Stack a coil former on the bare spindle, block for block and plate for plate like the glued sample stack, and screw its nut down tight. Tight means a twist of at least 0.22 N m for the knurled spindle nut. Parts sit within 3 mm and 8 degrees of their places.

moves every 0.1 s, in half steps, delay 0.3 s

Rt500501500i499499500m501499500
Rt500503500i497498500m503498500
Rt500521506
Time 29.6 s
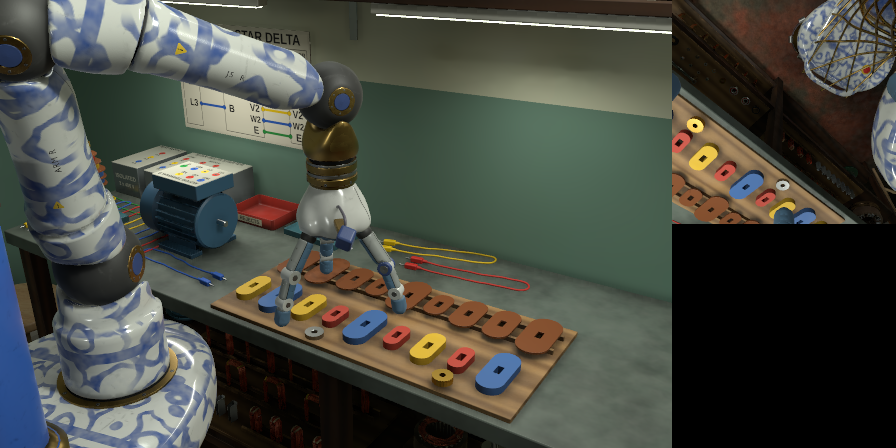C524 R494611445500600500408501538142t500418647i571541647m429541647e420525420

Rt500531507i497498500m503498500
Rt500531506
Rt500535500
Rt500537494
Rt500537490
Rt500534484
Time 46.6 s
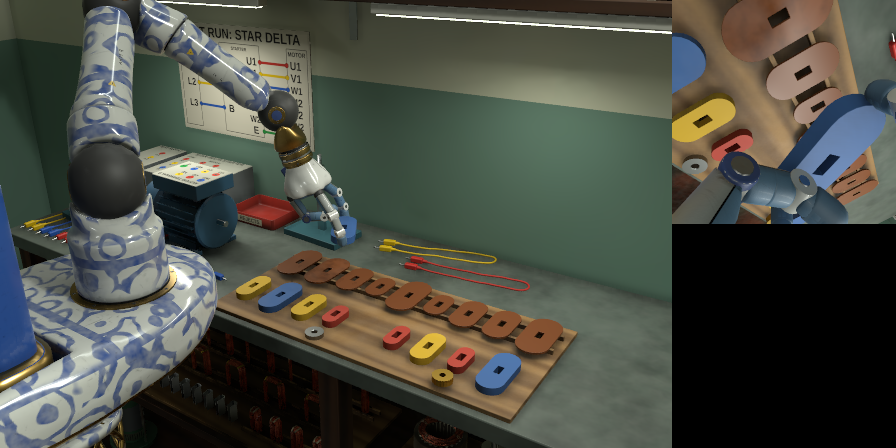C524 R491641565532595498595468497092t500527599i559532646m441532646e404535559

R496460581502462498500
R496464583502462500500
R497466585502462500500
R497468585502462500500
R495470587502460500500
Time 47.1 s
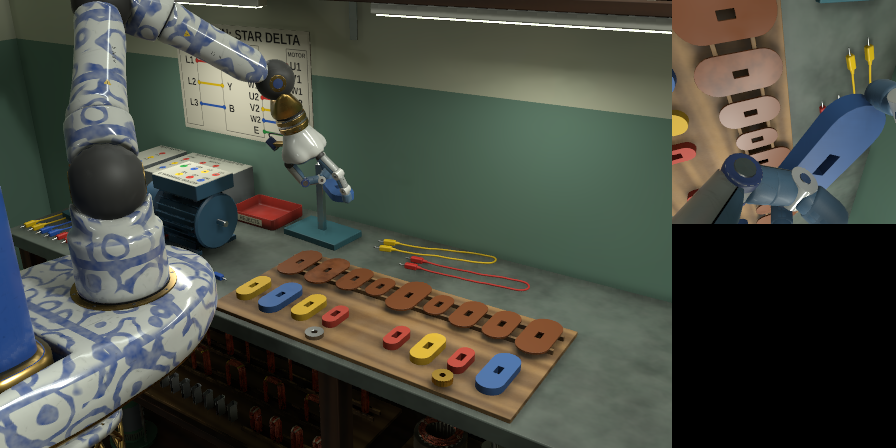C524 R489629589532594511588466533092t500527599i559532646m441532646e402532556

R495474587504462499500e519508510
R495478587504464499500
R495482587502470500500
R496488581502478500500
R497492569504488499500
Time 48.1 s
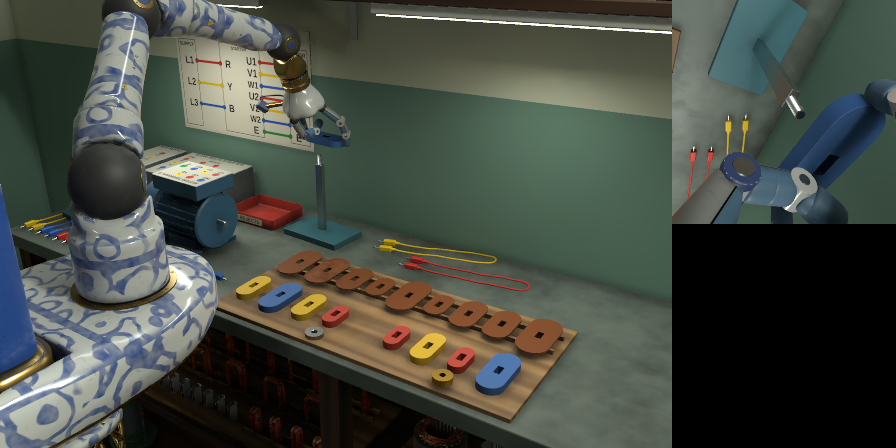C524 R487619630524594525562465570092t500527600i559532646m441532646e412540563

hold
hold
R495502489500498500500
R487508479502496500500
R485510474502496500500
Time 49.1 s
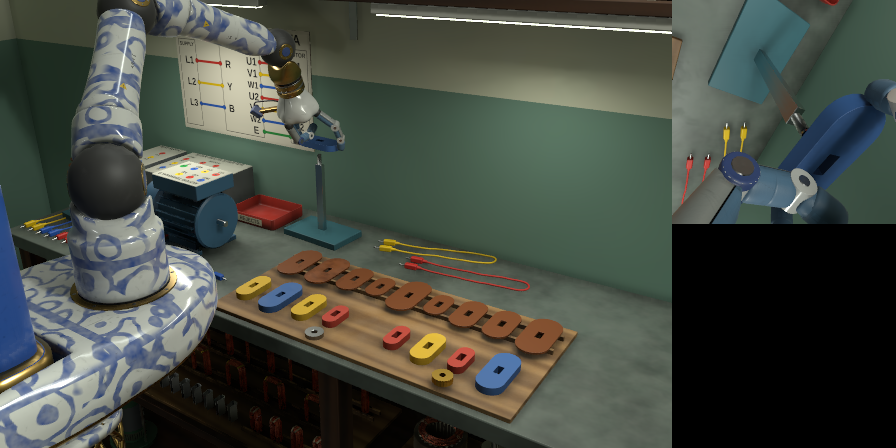C524 R483622629523593528560464572092t500527599i559532646m441532646e410537561

R500512500
R500512500e497508506
Re495506505
hold
hold
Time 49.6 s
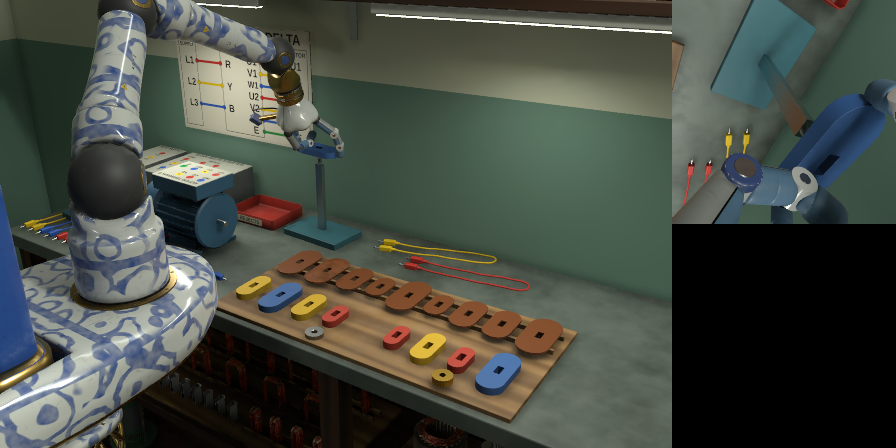C524 R483626629523593527560464572092t500527599i559532646m441532646e410539562

R502508498
R500518500
R500526500
R500530500
R500540498
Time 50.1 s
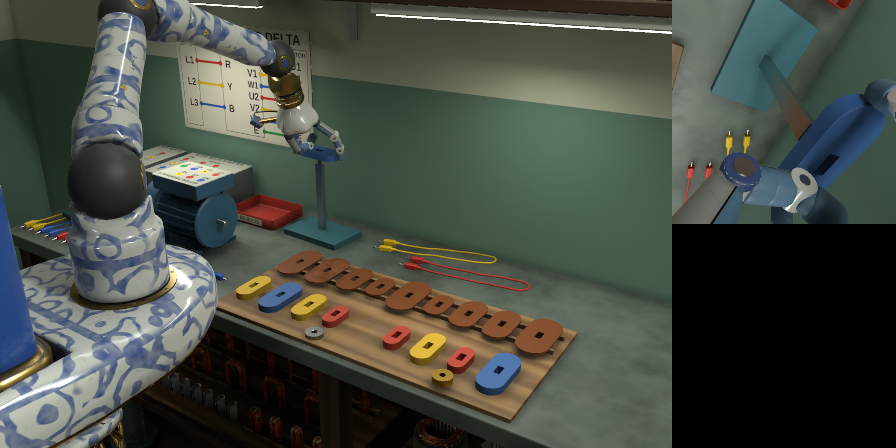C524 R483628629523593527560464572092t500527599i559532646m441532646e410540563

R500550498
R500560500
R502566500
R500572500e508534519
R500572500
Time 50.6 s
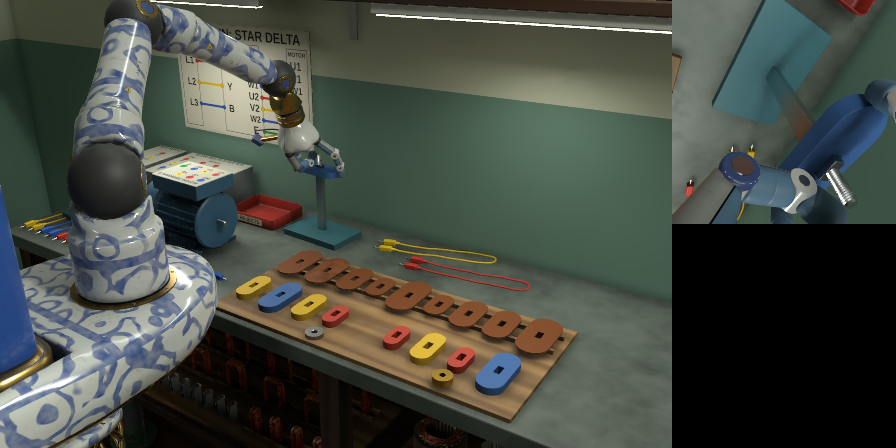C524 R483638628523594527560465572092t500527600i559532646m441532646e411543565

R500572500
R502570500
R500568500
R500562500
R500548500
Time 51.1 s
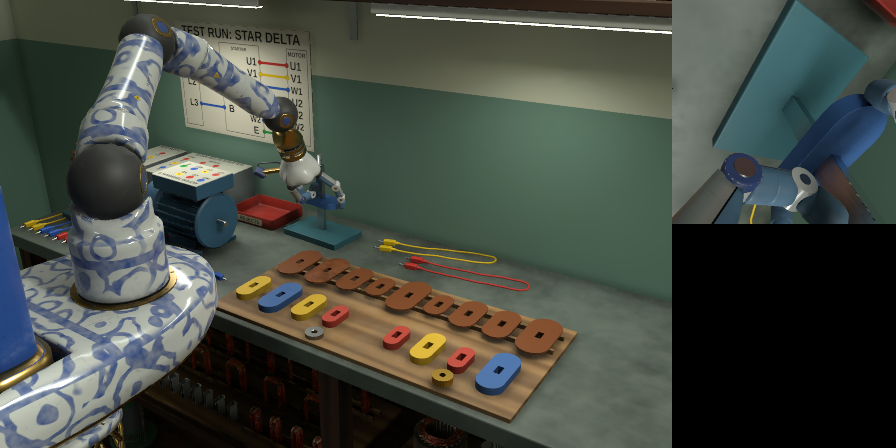C524 R483657628523594527560465572092t500527599i559532646m441531646e415552570

R500532500
R500520500e501514506
R500514500
hold
hold
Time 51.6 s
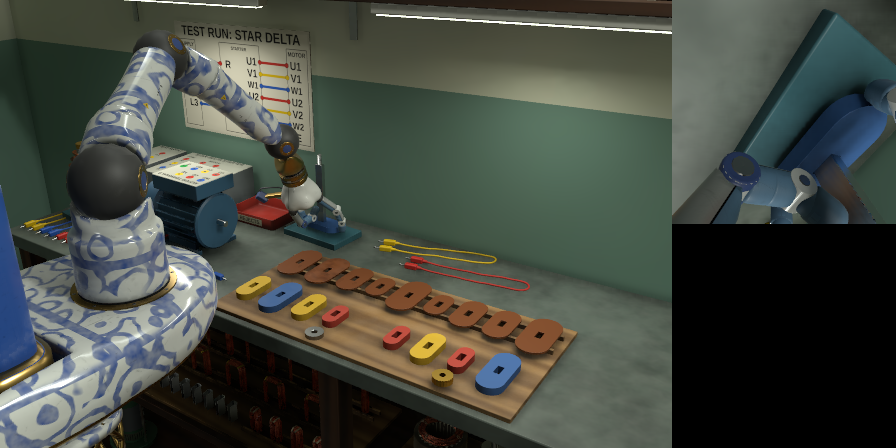C524 R483670629523593527560464572092t500527599i559532646m442531646e419559573

hold
hold
Rt500500498i504502501m495503501
Ri502501502m497502502
Rt500500499i500500502m499501502
Ri503502501m496502500
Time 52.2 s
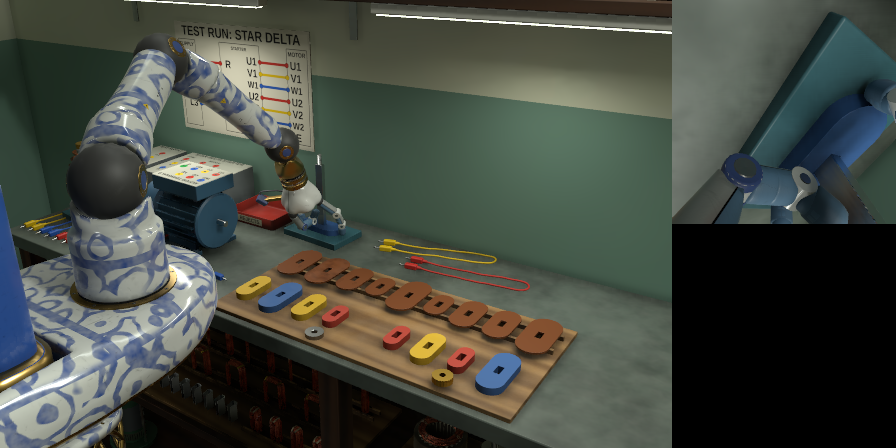C524 R483672629523593527560464572092t500527599i559532646m441531646e419560574

Rt500500501i506504500m493504500
Ri507505499m492504499
Rt500500501i507505498m493505498
Rt500500501i506505498m495505498
Rt500500502
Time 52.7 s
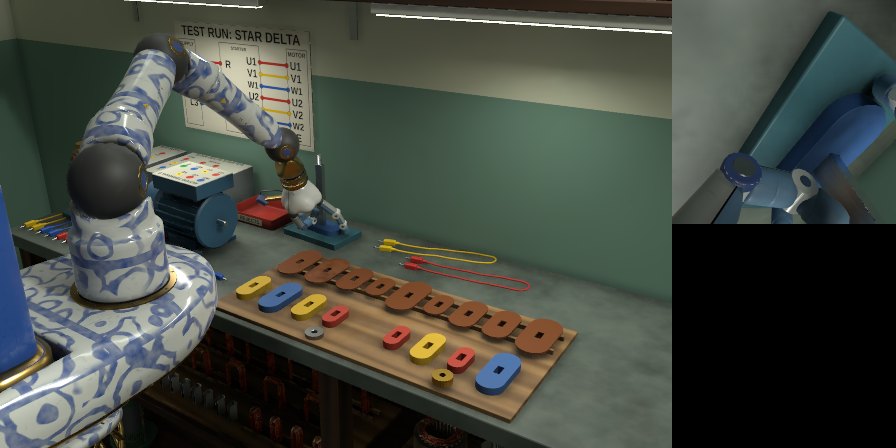C524 R483672629523593527560464572105t500527598i567537648m432537647e419560574

Rt500501502
Rt500501502
hold
Rt500499498
R500490500t500499497i500501500
R499480496
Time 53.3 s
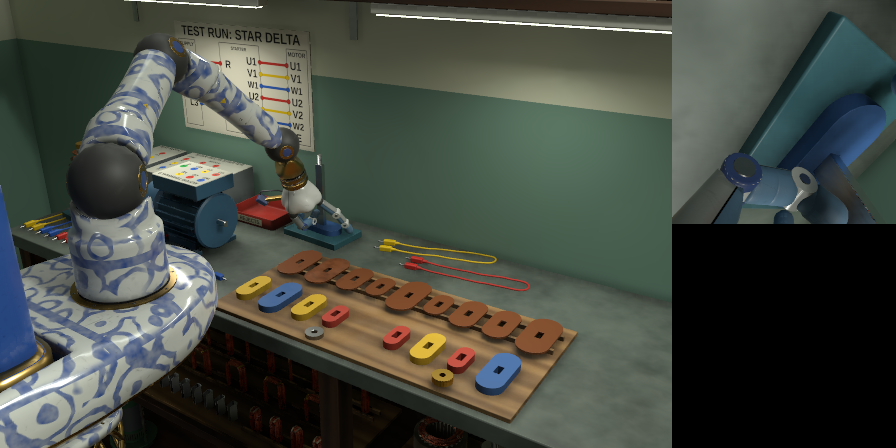C524 R483672629523593527560464572115t500528601i573541646m427542646e419560574

R497470480500504500500
R495466460500508500500
R493470442498518500500
R491482431498530500500t500500501
R493492428498536502500
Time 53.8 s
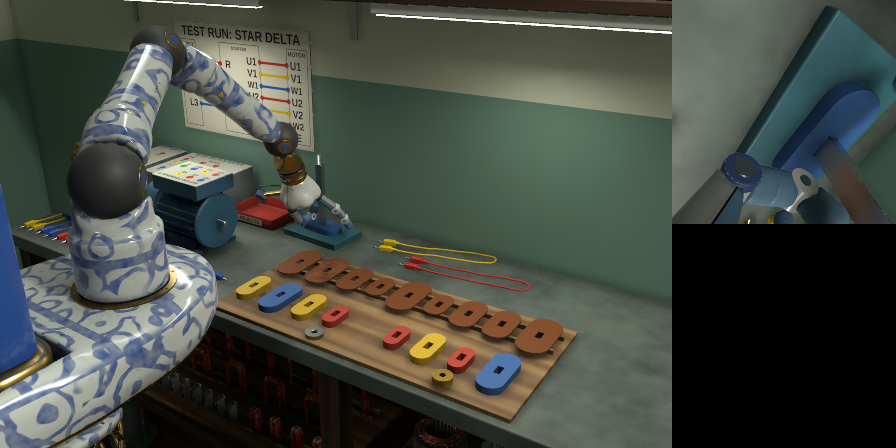C524 R482666625523593527562464570115t500527598i573542646m427542646e418554571

R495496430496538502500e465494496
R506498433496538502500t500500501e466502500
R512496436496538502500t500501502
R523494439498538502500
R527494440498538502500
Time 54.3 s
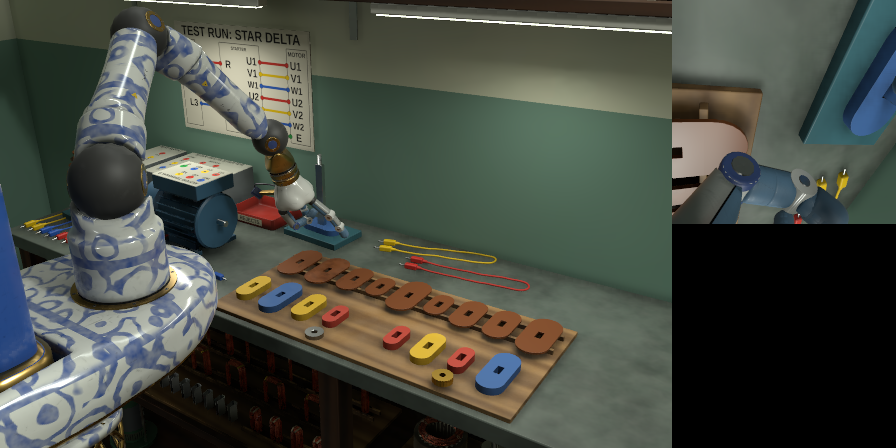C524 R482663606529594518581466548115t500527599i573542646m427542646e410548569

R531494444498538502500t500499498
R535494445498538502500t500499497
R540492447498538502500
R542492448498538502500
R542492450498538502500e514524512
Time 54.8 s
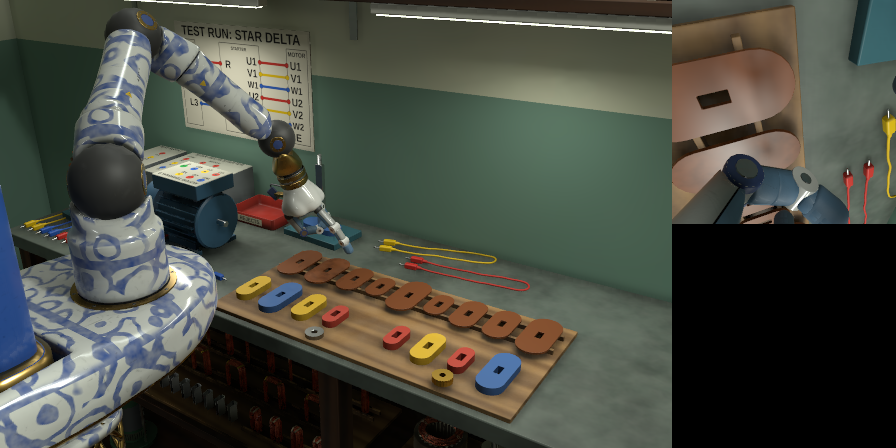C524 R489662590531595507593469518115t500528599i573542646m427542646e410549569

R544492452498538502500e518526512
R547492454500538502500t500500501e526524511
R547492454500538502500
R547492454500536502500t500500501
R547492454500536502500t500500501
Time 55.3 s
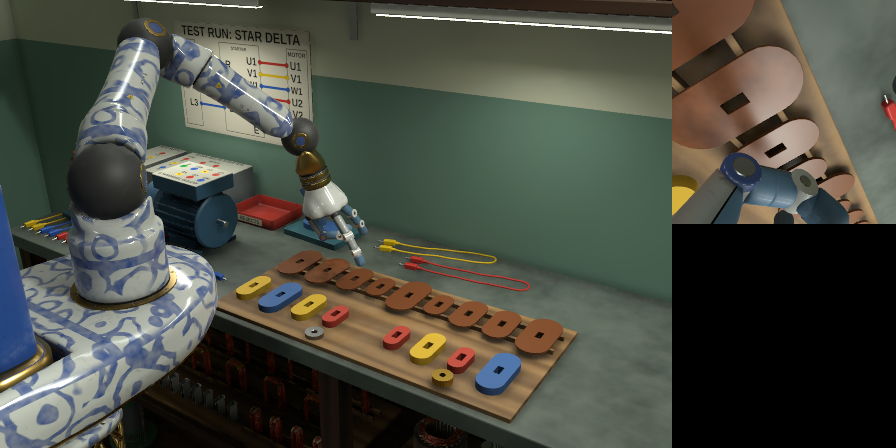C524 R499660578529596496595471488115t500527598i573542646m427542646e414553571

R547494454500538502500t500501502
R547496454500536502500
R549500454502532502500e548524500
R548508452502526502500t500499498
R538520463500516500500t500499497
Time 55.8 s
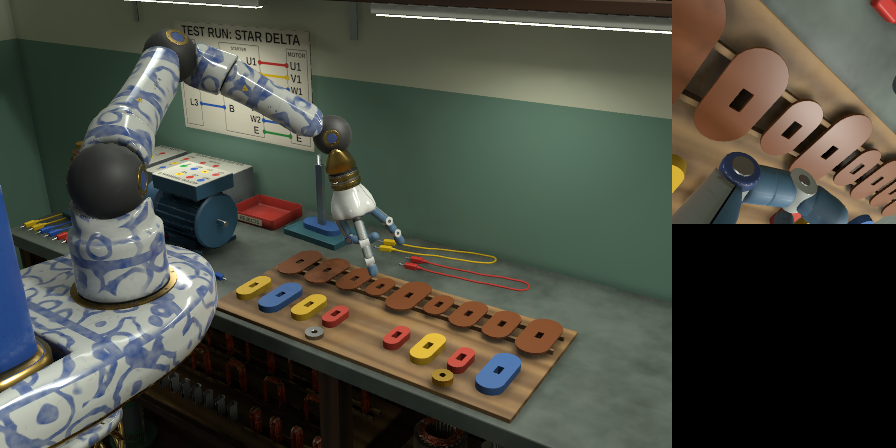C524 R513658564523596487584473453115t500528601i573542646m427542646e426560573

R525528477500508500500
R512526486
R503520496
R500512500
Rt500500501
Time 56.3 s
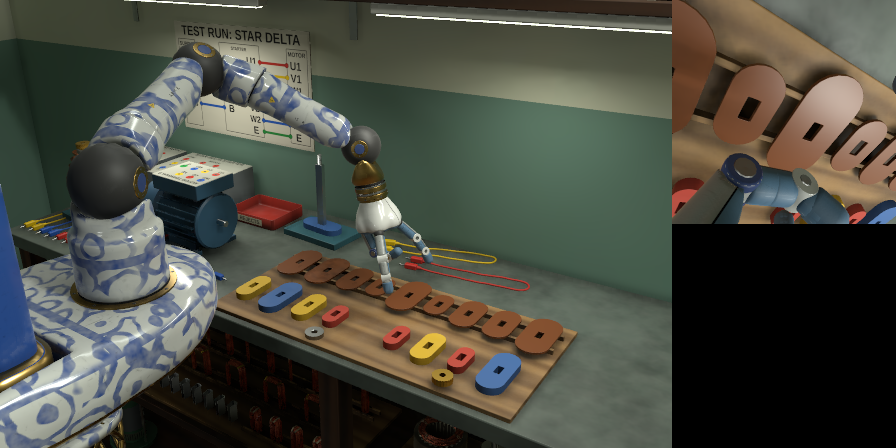C524 R522663556520597484577474442115t500527598i573542646m427542646e437565572

hold
Rt500500501
Rt500500501
R500508498t500501502
R499516496500502498500
R499526496
R498532498498500500500t500499498
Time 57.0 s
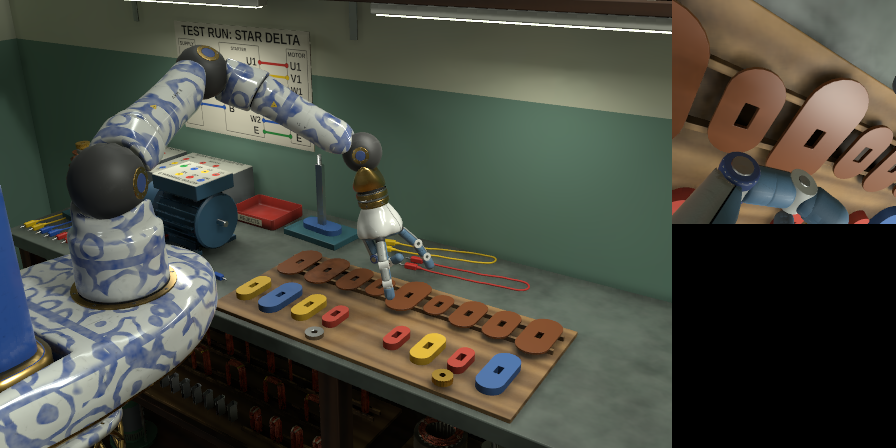C524 R522665556521597484577474442115t500528600i573542646m427542646e437566572

R500528500
R500520500t500499498
R500510500
hold
hold
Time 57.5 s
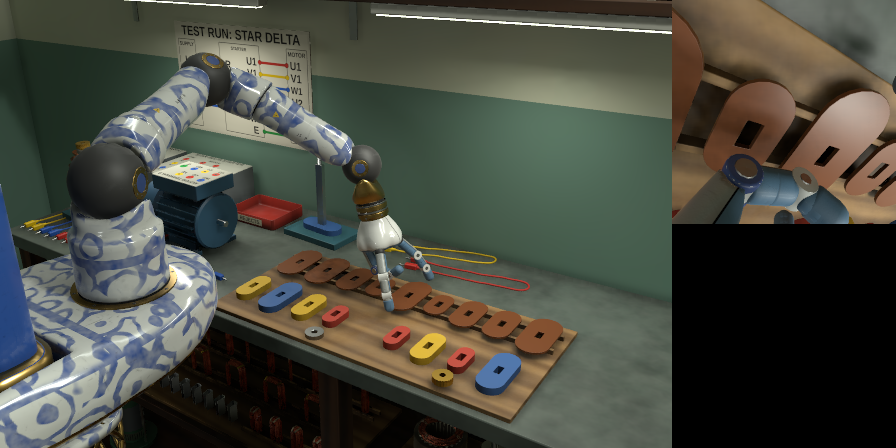C524 R522671555521596483577473442115t500528599i573542646m427542646e438570573

hold
Rt500500501i496497501m505497501
hold
Rt500501502i496497501m505497501
Ri495497500m505497500
Rt500501502i495497500m505497500
Ri495498500m506497500
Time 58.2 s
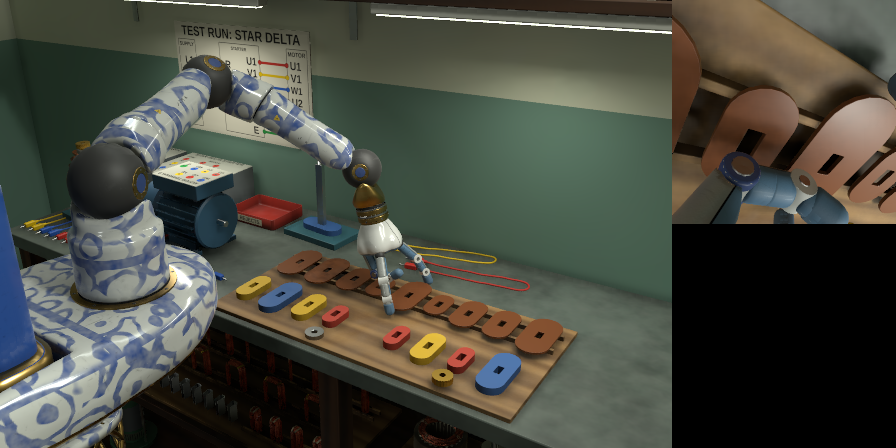C524 R522673555521596483577473442109t500527599i570540646m431540647e439570573

Rt500499498i493498500m508497500
Rt500499497i491498501m510498501
Ri490498501m513497501
Rm517497502
Rm519497502
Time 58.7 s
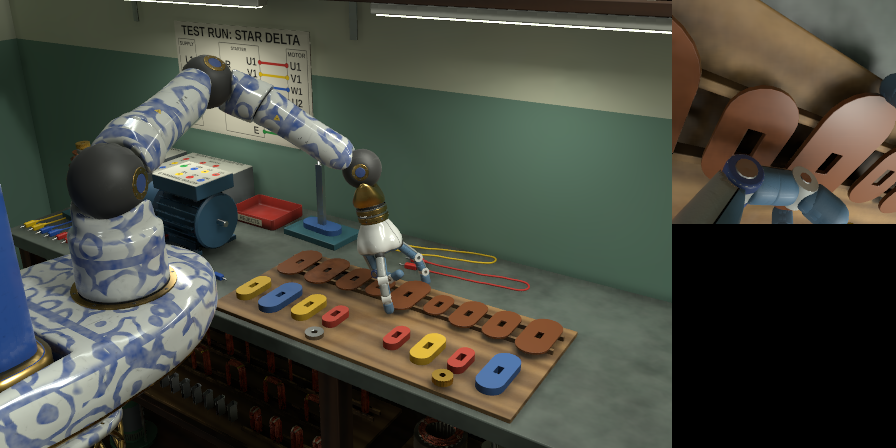C524 R522673555521596483577473442103t500528600i567537645m435536645e439570573

hold
R500498500
R500490500
R498478502e490494501
R498462512500498500500e482486502
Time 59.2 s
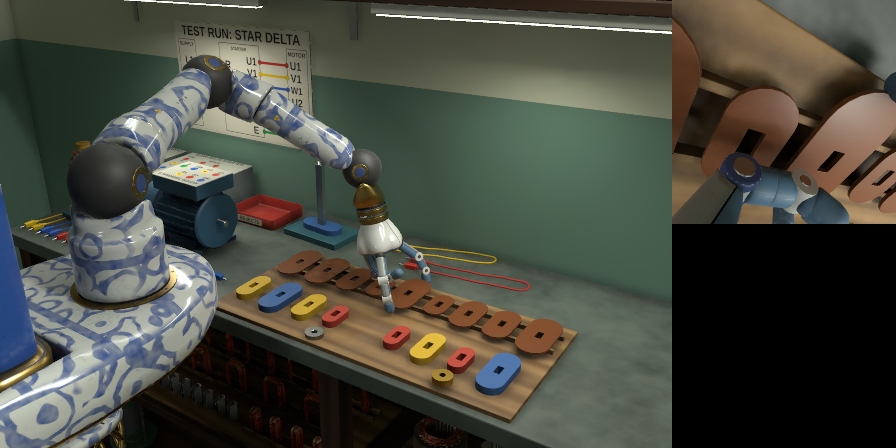C524 R522673555521596483577473442102t500527599i570538644m439535646e439570573

R497450527500494500500e478478501
R496444547500484500500e474472499
R496444561500472500500e470472500
R494448565500466498500e471470498
R494454563500464498500e477474497
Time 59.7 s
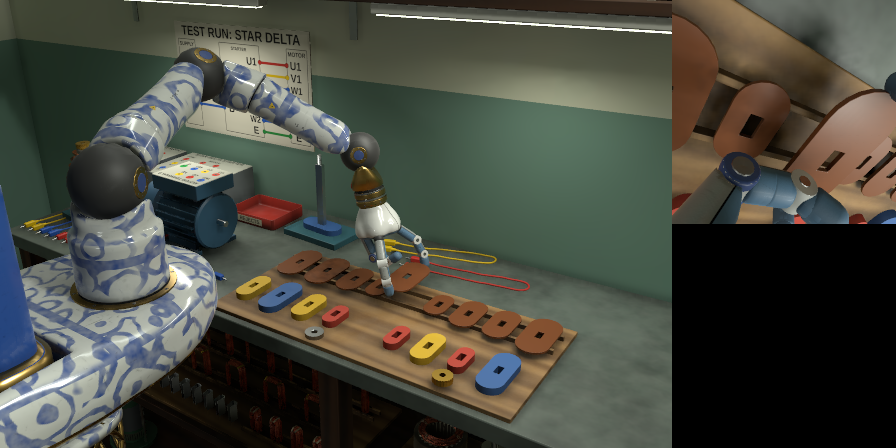C524 R521662561522596485580473446102t500527599i570538644m439535646e434566573

R494458561500462500500
R494456563500462500500
R496458563500462498500
R494458563500462498500
R494456563500462500500
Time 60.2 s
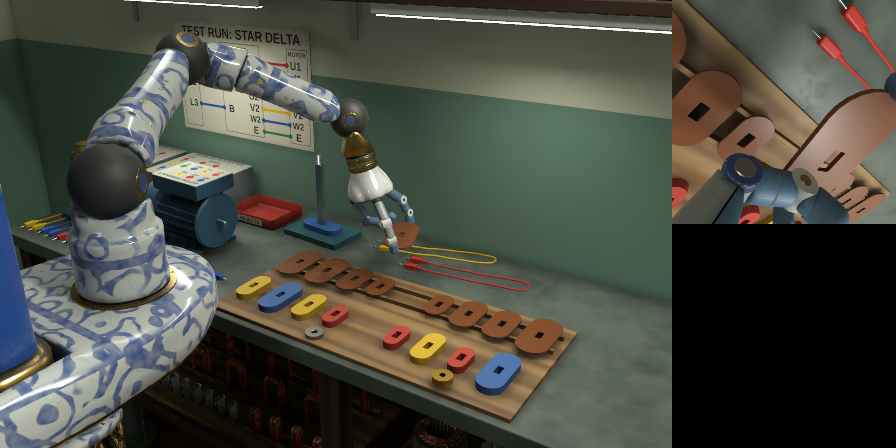C524 R519650578527596493593473475102t500527599i570538644m439535646e428558572

R494458561500464500500
R490458562502464500500
R486460562502462498500
R482460563502462498500
R477462561500462500500e491488495
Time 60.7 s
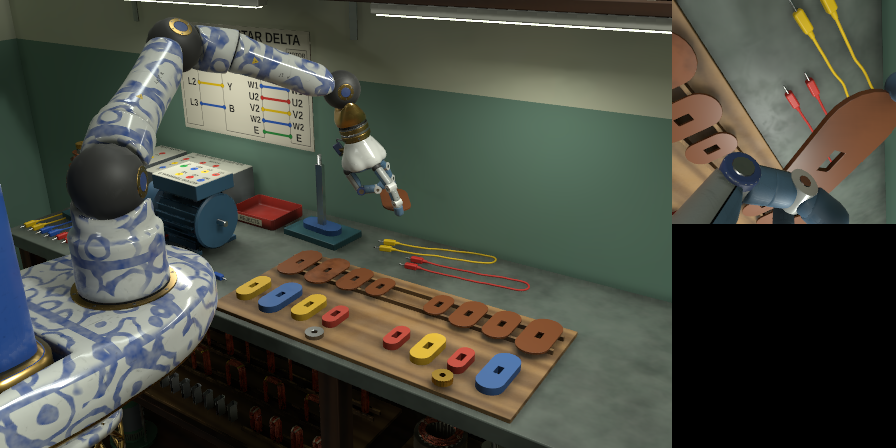C524 R517639595528596502596472508102t500527599i570538644m439535646e426552569

R473464560500462500500
R469468560502462500500
R461470557502464500500
R456472554502464500500
R450476553502462500500
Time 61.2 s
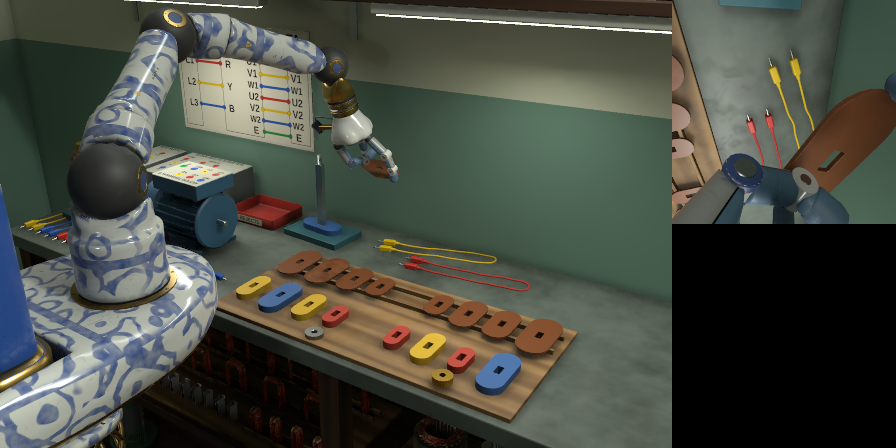C524 R511629612527596512586471541102t500527599i570538644m439535646e424548567

R448480549502464500500
R441484544502470500500e473490497
R439488540500476500500
R442492534500484500500
R453496524500492500500
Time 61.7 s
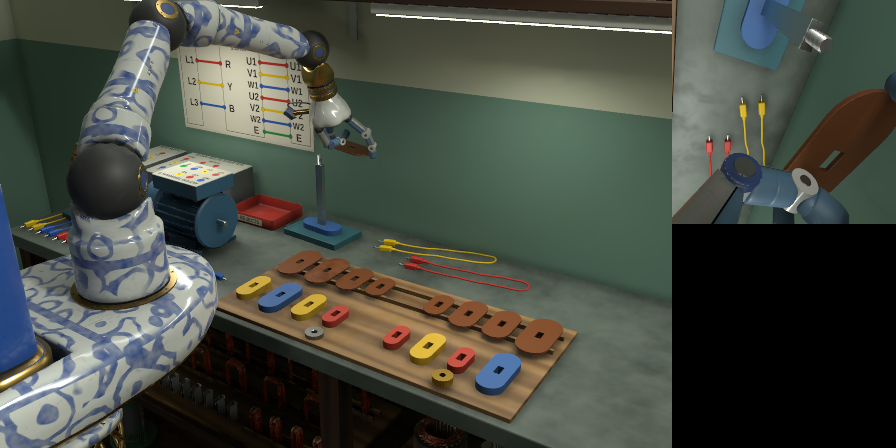C524 R497623626522595521569470566102t500527599i570538644m439535646e419544566

R468498514
R479500509
R490500503
hold
hold
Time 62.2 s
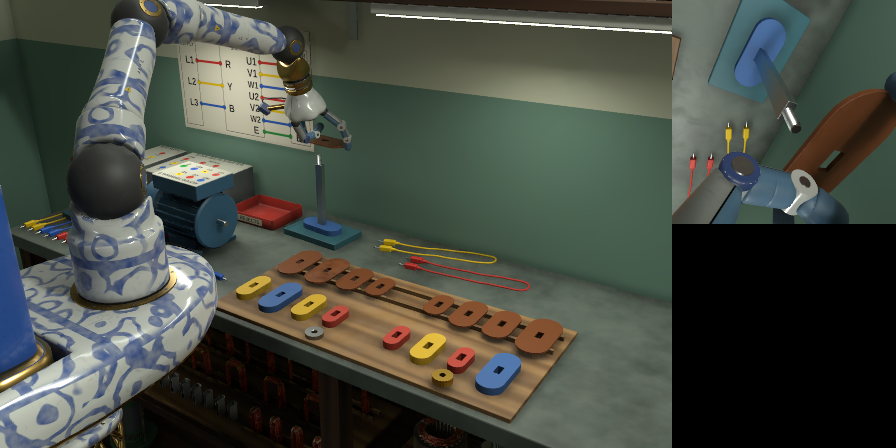C524 R486622632520595523563469571102t500527599i570538644m439535646e414543565

hold
R495504493502500498500
R492508485
R489508479499498496500
R489508479499498496500
R492512487
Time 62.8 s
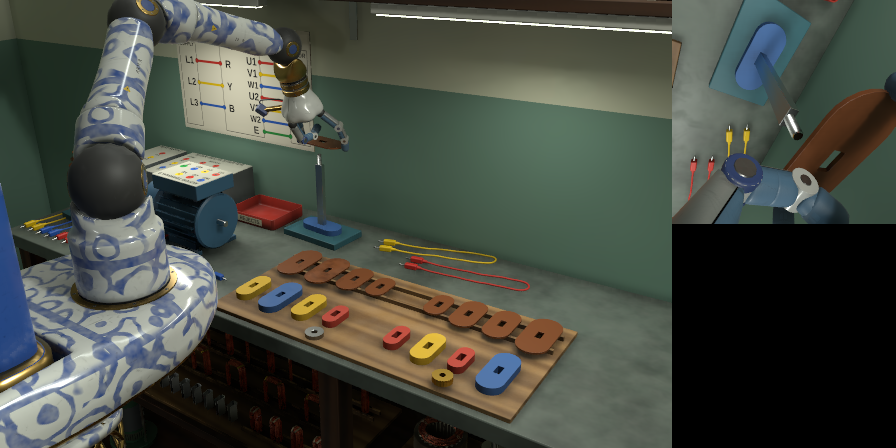C524 R485623631521595523563469571102t500527599i570538644m439535646e412542565

R498514496
R500514500
R500512500
R500512500
R500512500
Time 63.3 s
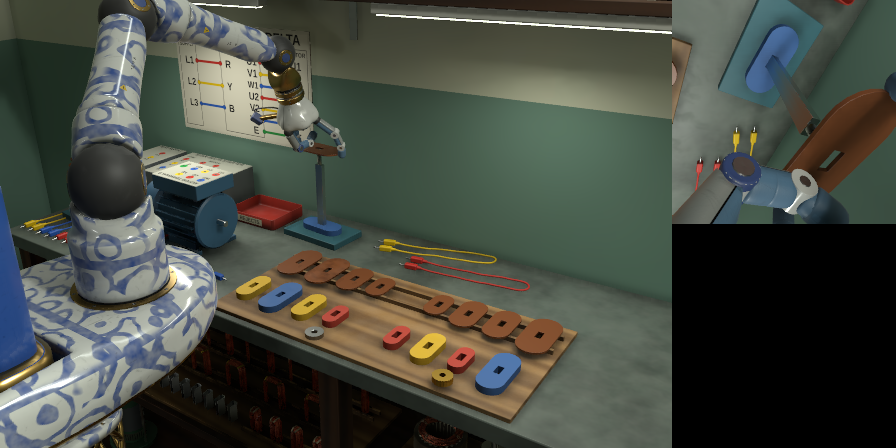C524 R483626628523595523562467571102t500527599i570538644m439535646e410541564

hold
hold
hold
R502510500
R502520500
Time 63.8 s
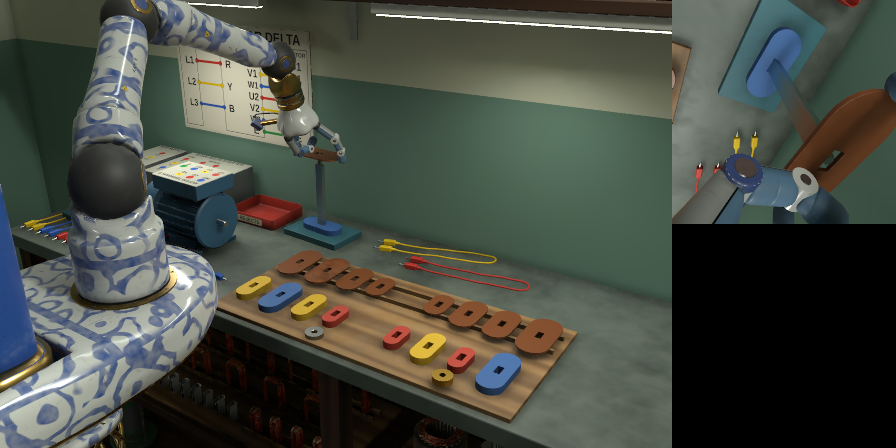C524 R483628628523595523562467571102t500527599i570538644m439535646e410541564

R500526498
R498528500
R500538500e498520512
R500550500
R500560500
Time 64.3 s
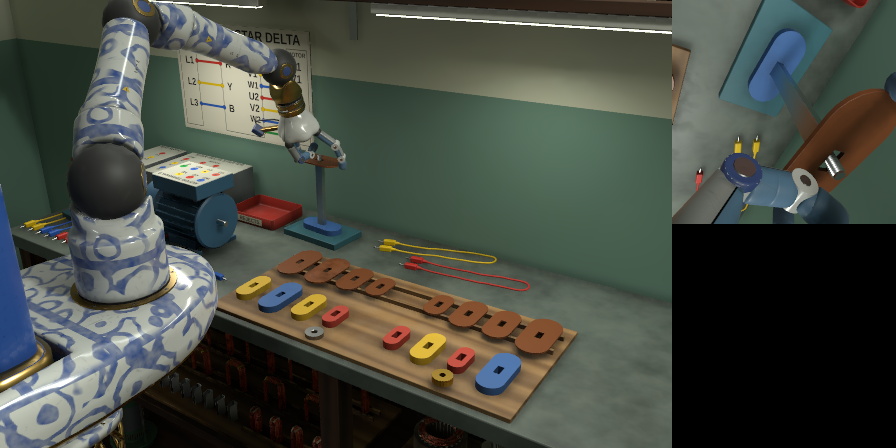C524 R483633628523595523562468571102t500527599i570538644m439535646e411543565

R500568500500500498500
R500572500
R500570500
R500570498
R500570498
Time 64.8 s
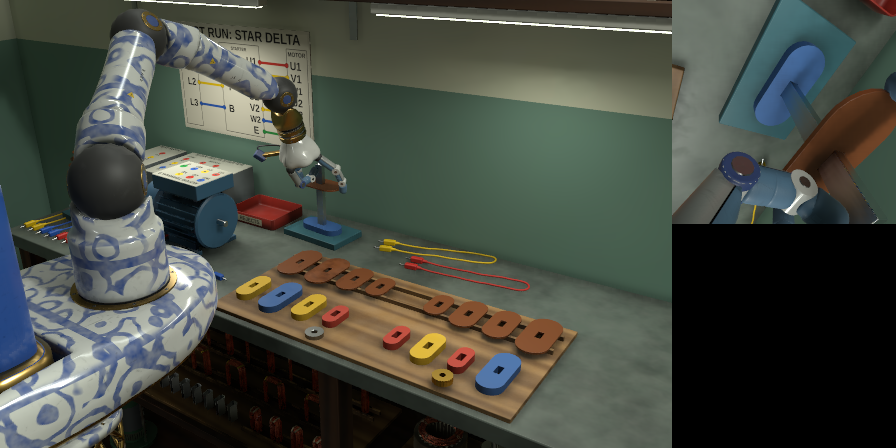C524 R483650628523595523562468572102t500527599i570538644m439535646e412551570

R500560500e510536515
R500548500
R500532500
R500520498
R500514500
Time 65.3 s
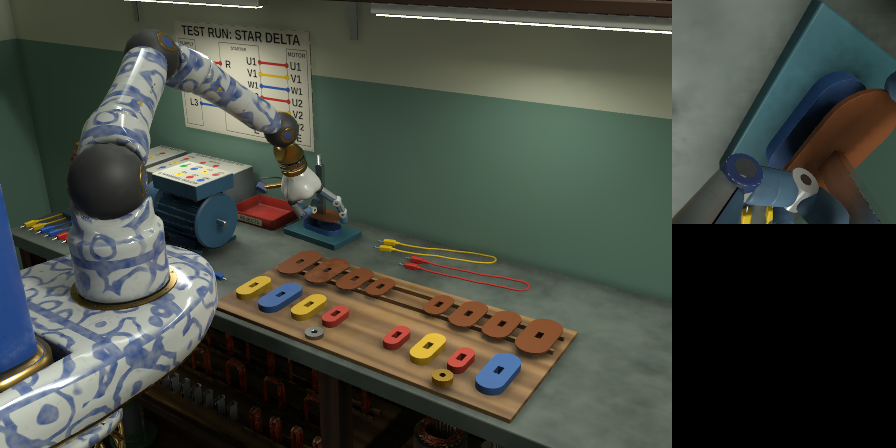C524 R483666628523595523562468572102t500527599i570538644m439535646e415559573

R500508500
R500504500
hold
hold
Rt500501502i506504498m497502501
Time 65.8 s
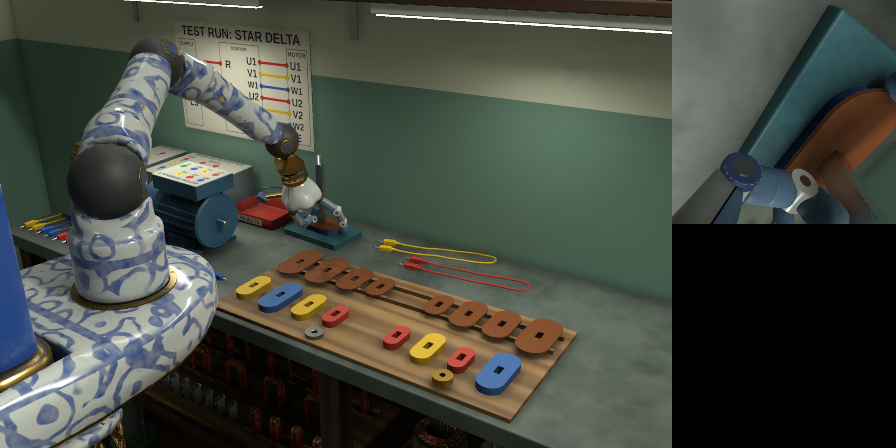C524 R483671628523594523562467571102t500527599i570538644m439535646e417562575

Ri507504498m499500502
Ri507504498m501499503
Rt500499499m498501502
Rt500499498i499499501m494504500
Ri497498501m490506497
Ri497499503m491505497
Ri498501503m495503498
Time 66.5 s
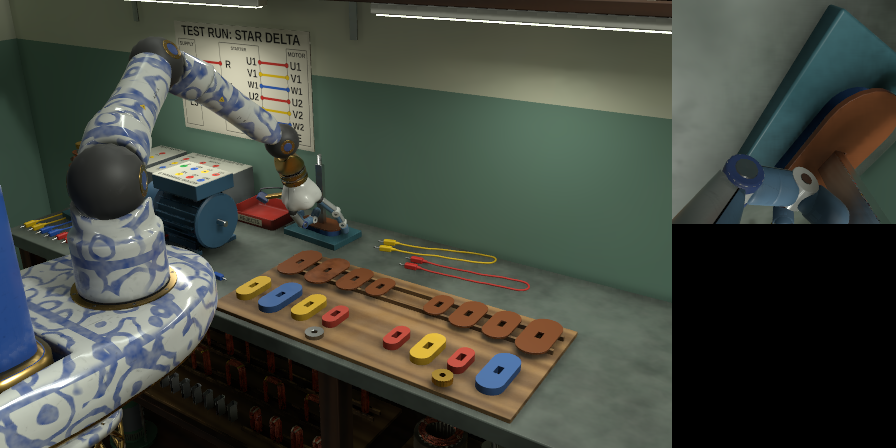C524 R483671628523594523562467571111t500528599i577542642m435537648e417562574

hold
hold
Rt500500501
hold
R500498500i499500500
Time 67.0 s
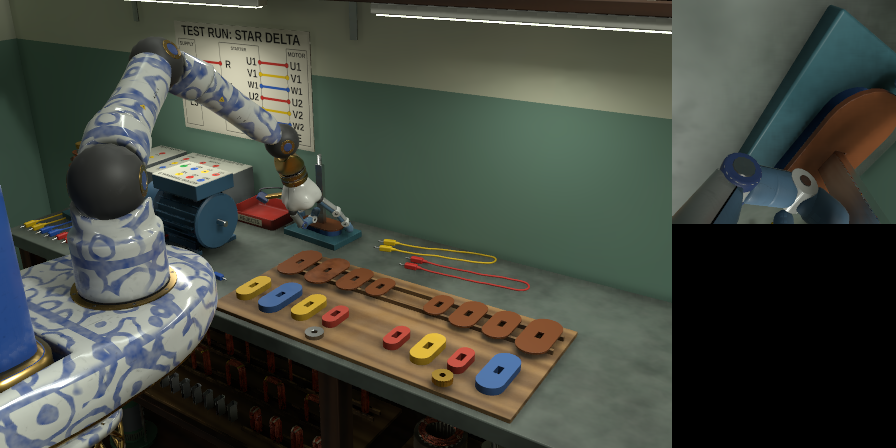C524 R483671628523594523562467571115t500527599i574542645m427542646e417562575

R500488500t500500501
R499478496500502500500t500501502
R497468476500506500500t500500501
R494464454500512500500t500500498
R494470438502522500500t500499497
R493482432502532498500
R491490433502538498500e459482491
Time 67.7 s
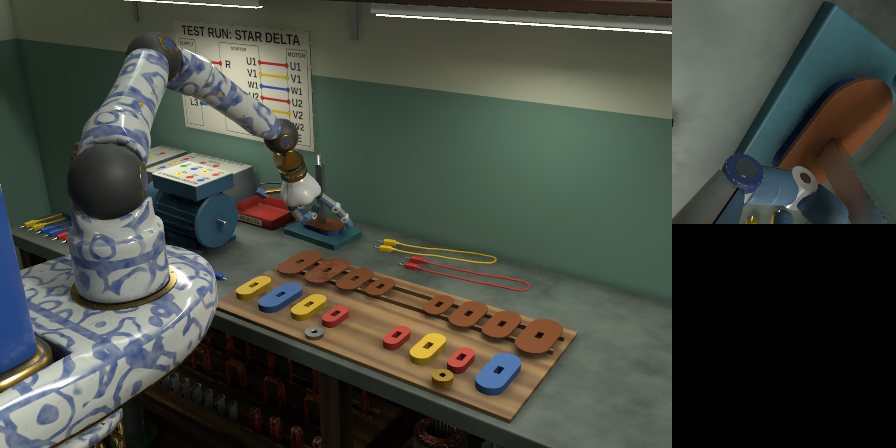C524 R483667626524594523563467570115t500528601i573542645m427542646e415558573

R491494433502540498500
R494496434501540496500
R494496436499540496500
R492496437499540496500t500500501
R492496437500540498500
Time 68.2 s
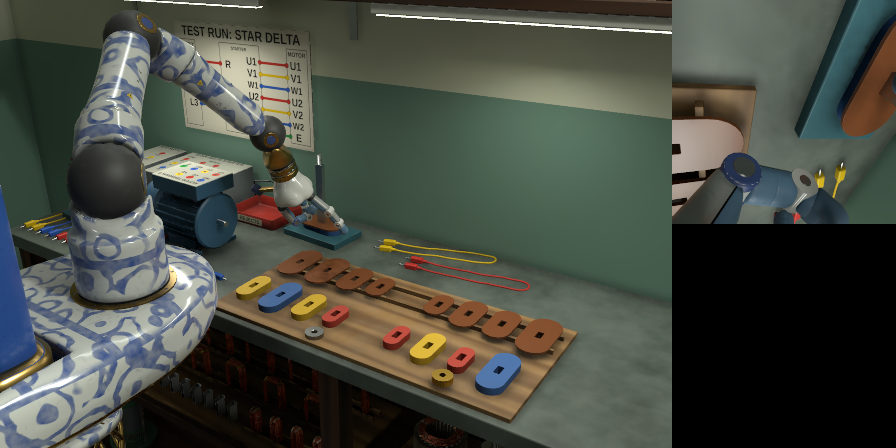C524 R481662609531593518580464549114t500527598i573542645m427542646e408549569

R494496434500540498500t500501501
R494496434499540496500t500501501e456516500
R494496436499540494500t500501502e454522500
R492496437499540496500t500500501e458524501
R494496436499540496500t500499498e462524501
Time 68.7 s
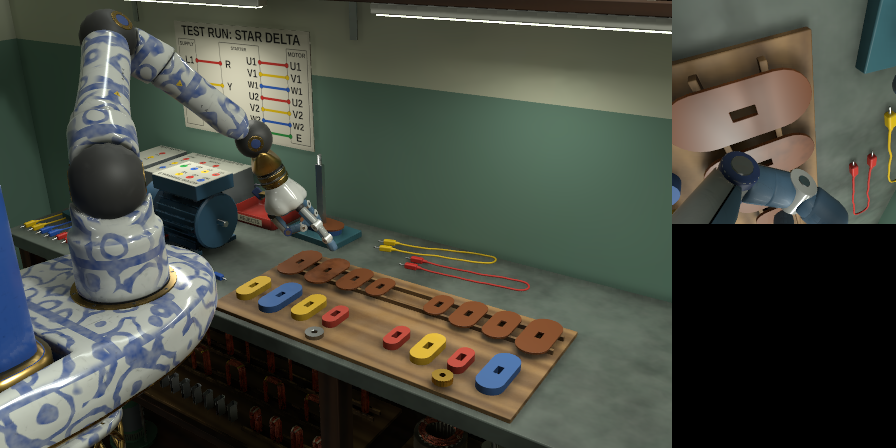C524 R480661591538592506591462517115t500527599i573542645m427542646e398549568

R494496436499540496500e464524503
R494496436498538496500e468526502
R494496436498538496500e474526503
R494498436498538496500e478528505
R494500436498538496500e483528506
